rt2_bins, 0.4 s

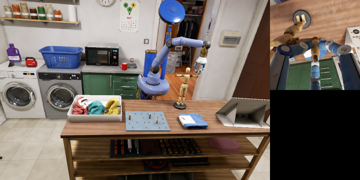R 400 323 380, -1 -3 -100, 73 68 -3, 14, tips 0 -15 146, 13 8 146, -13 8 146. Base. Camera 1718 -512 860, -88 17 -44, 15 99 7

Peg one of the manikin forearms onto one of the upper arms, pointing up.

0 128 128 128 128 128 128 215 128 121 129 135 132 130 121 132 130 128 128 128
